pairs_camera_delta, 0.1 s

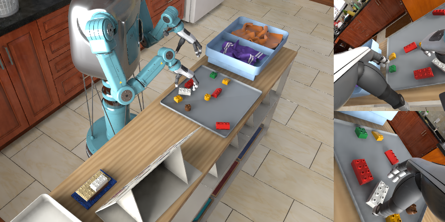R 98 -131 1671, -2 71 71, 99 13 -9, 76, tips 15 1 124, 21 93 125, 4 93 126. L 108 -304 1678, -3 71 71, -98 -16 12, 96, tips 15 12 123, 21 -106 124, 4 -106 125. Base. Camera 1915, 3 -71 -71

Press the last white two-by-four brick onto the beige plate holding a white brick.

R: position x=+0 y=+11 z=+8 grip=+1 index index_x=+0 index_y=+0 index_z=+0 middle middle_x=+0 middle_y=+0 middle_z=+0 | L: position x=+0 y=+0 z=+0 | base forward=+0 left=+0 turn_left=+0.0
